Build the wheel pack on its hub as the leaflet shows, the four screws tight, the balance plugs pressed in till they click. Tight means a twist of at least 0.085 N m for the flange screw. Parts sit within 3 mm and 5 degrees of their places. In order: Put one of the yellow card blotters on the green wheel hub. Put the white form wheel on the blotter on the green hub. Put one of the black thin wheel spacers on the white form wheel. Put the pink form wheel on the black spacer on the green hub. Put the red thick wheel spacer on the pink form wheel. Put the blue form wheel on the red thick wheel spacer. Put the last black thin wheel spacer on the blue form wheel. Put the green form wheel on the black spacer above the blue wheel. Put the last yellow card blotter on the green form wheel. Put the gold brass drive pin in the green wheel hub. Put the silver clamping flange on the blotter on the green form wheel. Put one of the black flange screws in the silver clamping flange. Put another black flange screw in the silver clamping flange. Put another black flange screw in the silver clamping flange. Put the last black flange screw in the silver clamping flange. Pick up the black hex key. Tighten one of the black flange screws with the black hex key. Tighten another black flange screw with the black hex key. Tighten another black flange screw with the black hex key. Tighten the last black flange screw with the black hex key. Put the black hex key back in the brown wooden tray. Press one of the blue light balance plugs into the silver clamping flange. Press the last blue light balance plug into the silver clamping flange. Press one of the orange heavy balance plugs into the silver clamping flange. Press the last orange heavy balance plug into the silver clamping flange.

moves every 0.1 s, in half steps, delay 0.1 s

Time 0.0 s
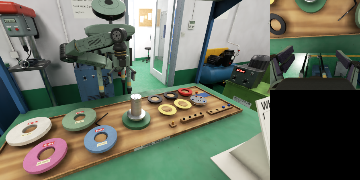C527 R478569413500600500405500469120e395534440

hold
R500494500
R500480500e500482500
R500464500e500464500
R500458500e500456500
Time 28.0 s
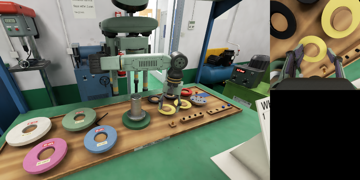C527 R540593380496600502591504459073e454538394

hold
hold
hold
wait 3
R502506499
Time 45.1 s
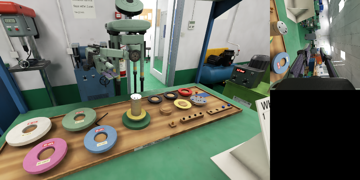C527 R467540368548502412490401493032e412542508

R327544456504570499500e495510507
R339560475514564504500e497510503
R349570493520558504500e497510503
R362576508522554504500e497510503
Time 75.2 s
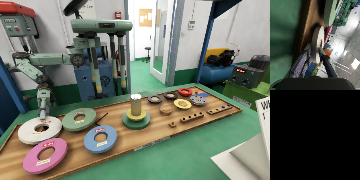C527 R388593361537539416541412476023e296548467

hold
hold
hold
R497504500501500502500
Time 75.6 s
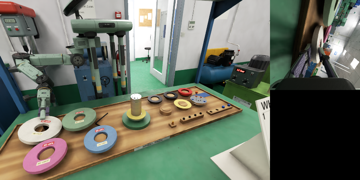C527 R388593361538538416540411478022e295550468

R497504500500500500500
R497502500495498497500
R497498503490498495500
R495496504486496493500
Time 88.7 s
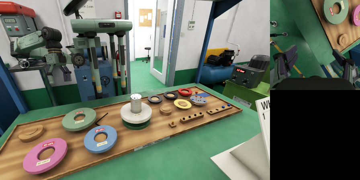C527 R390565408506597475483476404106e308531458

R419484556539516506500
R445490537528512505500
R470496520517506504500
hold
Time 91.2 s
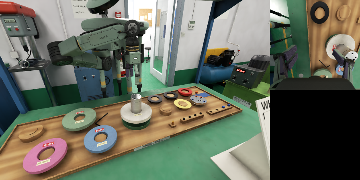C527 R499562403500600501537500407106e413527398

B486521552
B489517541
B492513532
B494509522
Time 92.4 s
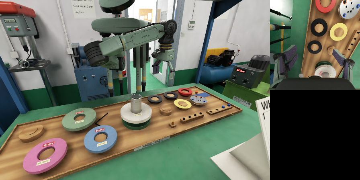C527 R536562414500600501555500416106e453527392

R480554489
R472576482
R466586482e454546495
R463582485
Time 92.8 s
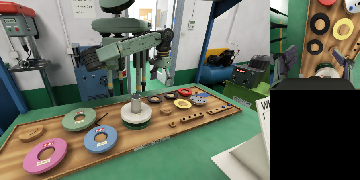C527 R533570413500600501555500416106e448534391

R470562489
R482538492
R493518495
hold
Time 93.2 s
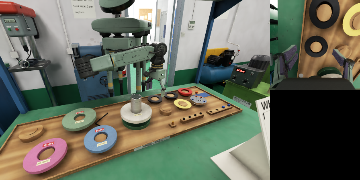C527 R526586409501600501555500416106e439542391

hold
hold
R500512497498500501500
R500524494
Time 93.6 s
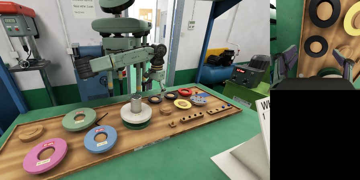C527 R526587409500600500555500416106e439542391

R500530494
R500530497
R502526499
R503518500500500500474
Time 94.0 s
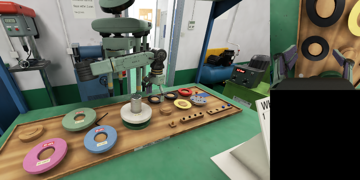C527 R526594408500600500555500416106e439545390

R500510500
hold
R500500500
hold
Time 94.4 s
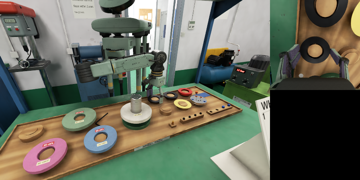C527 R526595408500600500555500416092e439547390

hold
hold
hold
hold
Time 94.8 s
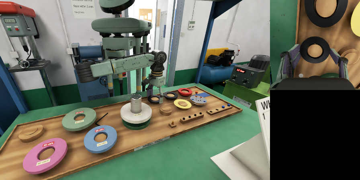C527 R526595408500600500555500416089e439547390

hold
R500494500
R500486497e497484503
R495470491e494478505
R490456482
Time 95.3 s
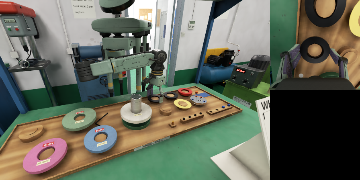C527 R526594408500600500555500416089e439546390

R477438467e472458516
R465428451e457440527
R455420439e451450529
R450424432e458468525
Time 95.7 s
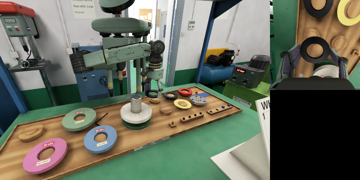C527 R521580400500600500555500416089e433537393

R446428428e456452535
R443430422e459452535
R442442421e468476525
R445460421e475496514
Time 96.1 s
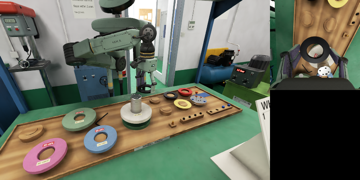C527 R509565384500600500555500416089e424528400

R446478425e481504509
R455490436e484508506
R471500457e490506504
R485504476
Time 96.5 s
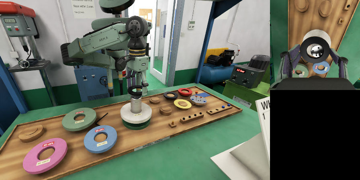C527 R498561370500600501555500416089e420529402

R494504490
hold
hold
R500500500
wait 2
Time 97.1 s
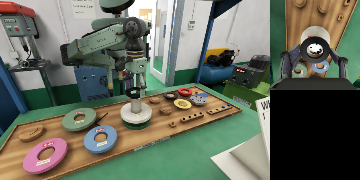C527 R497562367500600500555500416089e419530403

R501502502495500507500
R504506502491500513500
R508506501489500518500
R508506501490500516500
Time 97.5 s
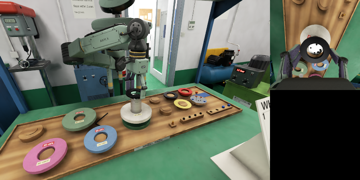C527 R497563368493600496555500416089e420528402

R506508500494500511500
R501510502
R500508500
R497506500
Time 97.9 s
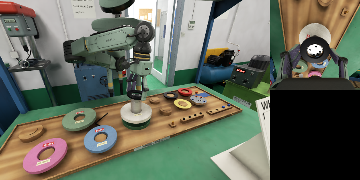C527 R498565368487599492555501416089e424526401

R496502498
R495500497
R496498495
R495500497
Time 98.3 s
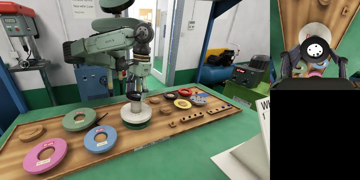C527 R498566367487599492555501416089e423527402

R495500497503502495500
R495504497508502488500
R495504497511500482500e477520504
R495506497510500484500e475508511
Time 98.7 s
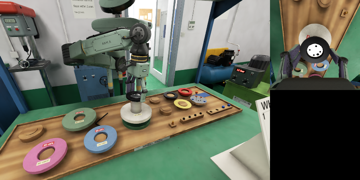C527 R497566367494600497554501416089e421529402

R496508498505500490500e482494513
R497508500e492488509
Re500488506
hold
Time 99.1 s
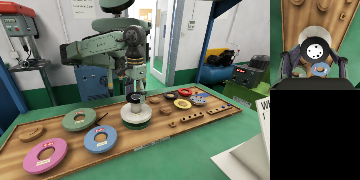C527 R497568367500600500555500416089e418530403

R497500500
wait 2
R498508501
R498518501
R498536501
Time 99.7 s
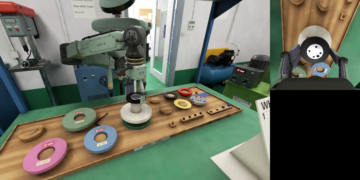C527 R497569367500600500555500416089e417529404

R498552501e492520497
R498558501e490522498
R497552500e492524497
R497538500e495520497
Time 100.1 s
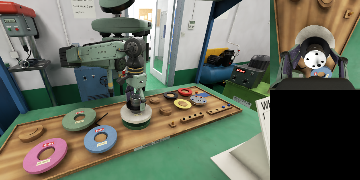C527 R497579367500600500555500416089e416533403

R498520501e499508498
Re500502500
hold
R497498500
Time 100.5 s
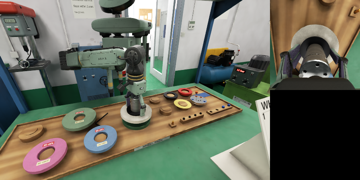C527 R497585367500600500555500416089e415536403

hold
R497500500501500502515
hold
hold
hold
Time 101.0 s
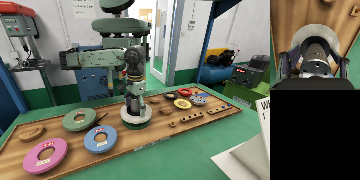C527 R497585367499600501555501416097e415537402

hold
hold
R501498502
R501486502
R500468500
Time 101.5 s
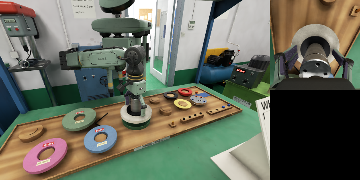C527 R497584367499600501555501416104e415536402

R499442498e505470506
R496424498e508460509
R480428489500502500500e498468513
R457452474500504500516e485486516
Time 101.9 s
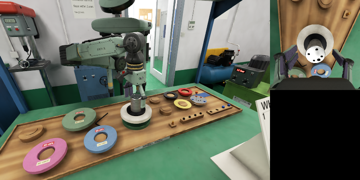C527 R496571367500600500555501416104e417531404

R430484455500504500500e469504519
R409510444500504500500e460518521
R396526434500506500500e456524522
R393530434500508500500e462526520
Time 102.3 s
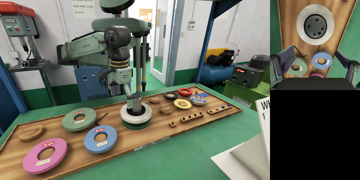C527 R483568358500600500552500415118e411531407

R390530431500508500500e468524517
R390530428498506501500e476522512
R399530432498506501500e485520505
R398532434498506501500e490520501
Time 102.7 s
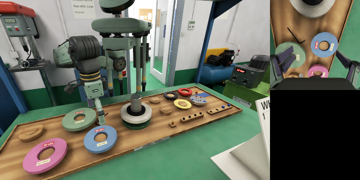C527 R457575342500600501548501412120e404536411

R397530433498506501500e496518498
R393530431498506501500e503516492
R393530431498506501500e511512488
R393534431498506501500
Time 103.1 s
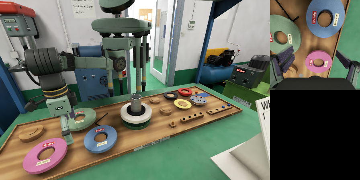C527 R435581328501600502544501410120e403540410

R397532436497506503500
R409528441497506503500
R435518458
R459510474498504501500
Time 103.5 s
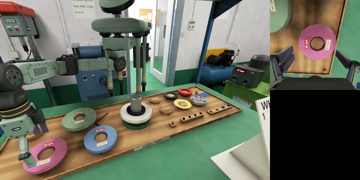C527 R414588316501600501540501408120e409543405

R481504487
hold
hold
hold
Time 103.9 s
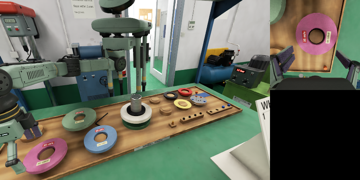C527 R410589314501600501539501408120e413544402

R499514496498500501500
R499530496
R499542496
R500540497
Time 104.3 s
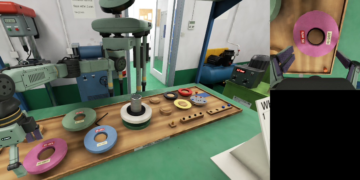C527 R410593313500600501539500408120e412546402

R508528501498498501500e488508508
R515514505
R514504507500500500500
R511502504502500499460
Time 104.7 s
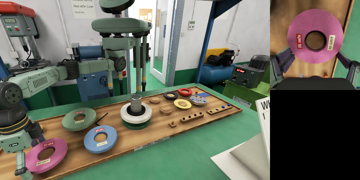C527 R412598313499600500540500408120e410548403

R507500502500500500460
R503500500499500498460
hold
hold
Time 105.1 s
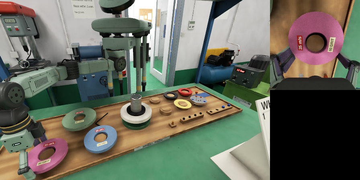C527 R413598314500600500540500408119e410548404

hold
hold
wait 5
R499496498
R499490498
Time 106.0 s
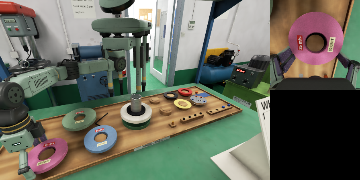C527 R413598314500600500540500408118e410548403

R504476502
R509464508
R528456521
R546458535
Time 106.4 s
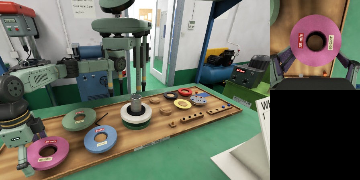C527 R414593315500600500539500408118e409547404

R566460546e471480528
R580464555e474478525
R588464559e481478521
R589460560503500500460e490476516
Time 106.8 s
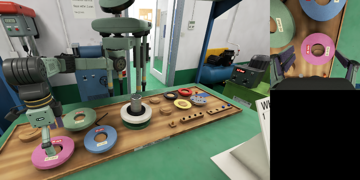C527 R429584325500600499539499408114e404542409

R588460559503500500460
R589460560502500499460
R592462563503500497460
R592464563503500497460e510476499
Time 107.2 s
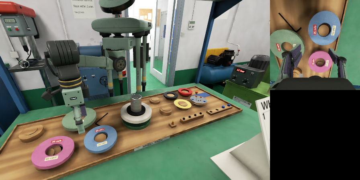C527 R448576337499600499539499408080e402538412

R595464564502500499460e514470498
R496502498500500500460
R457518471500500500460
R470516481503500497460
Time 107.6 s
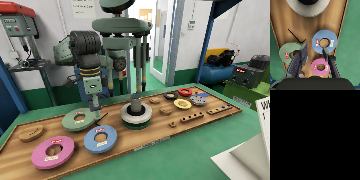C527 R455572343498600498539499408043e403534412

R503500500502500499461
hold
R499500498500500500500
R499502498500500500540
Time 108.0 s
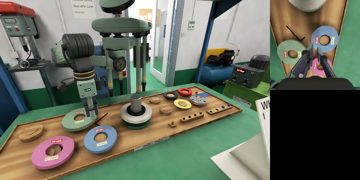C527 R455573342500600499539500408007e403536412

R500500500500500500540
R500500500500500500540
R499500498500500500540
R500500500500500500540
